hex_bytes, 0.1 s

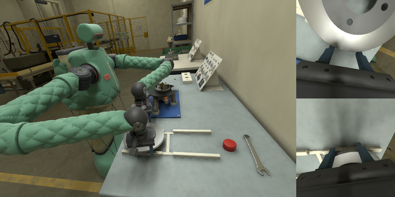R -80 487 423, -1 99 12, -100 0 -3, 60. L -86 492 648, 0 99 -12, -100 0 -1, 60. Base. Camera 535, -6 45 89, 99 12 0

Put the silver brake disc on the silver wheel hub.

7A77E479A8008008007517C07E9777800800800751800800800
